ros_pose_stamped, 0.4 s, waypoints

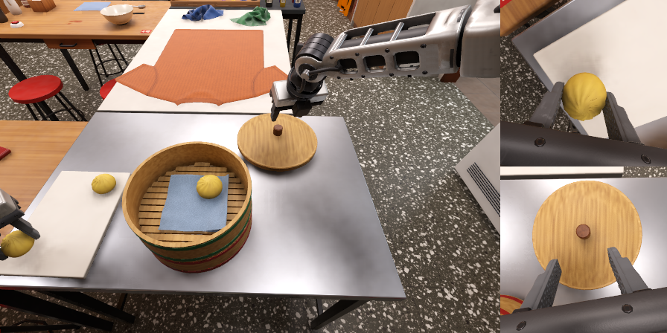R 615 -75 940, 43 11 -90, 25 -97 1, 60. L 295 486 846, 0 0 -100, 75 -66 0, 49. Base. Head 2 50. Camera 117 3 1323, 64 2 -77, 3 -100 0
right_pose: {position: {x: 0.6150, y: -0.0748, z: 0.9398}, orientation: {x: -0.966, y: -0.124, z: -0.225, w: 0.025}}
right_gripper: {position: 0.0602}
left_pose: {position: {x: 0.2948, y: 0.4856, z: 0.8458}, orientation: {x: -0.910, y: -0.414, z: 0.002, w: 0.000}}
left_gripper: {position: 0.0489}
base: {forward: 0.0000, left: 0.0000, turn_left: 0.000}
head: {pan: 0.034, tilt: 0.874}

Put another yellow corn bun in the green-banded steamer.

right_pose: {position: {x: 0.6149, y: -0.0749, z: 0.9399}, orientation: {x: -0.966, y: -0.124, z: -0.225, w: 0.025}}
left_pose: {position: {x: 0.3099, y: 0.3846, z: 0.9687}, orientation: {x: -0.923, y: -0.385, z: 0.003, w: -0.001}}
left_gripper: {position: 0.0482}
base: {forward: 0.0002, left: 0.0001, turn_left: 0.000}
